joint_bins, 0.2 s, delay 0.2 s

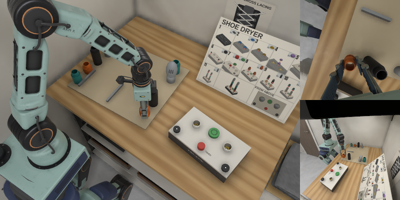R joints 14 18 -15 125 8 37 23, 367 -176 871, 0 0 -100, 84 54 0, 41. Torso joints 305. Base. Camera -115 -528 1746, 49 33 -81, 52 -86 -4

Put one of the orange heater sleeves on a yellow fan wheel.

143 135 127 104 129 146 100 55 128 128 128 128
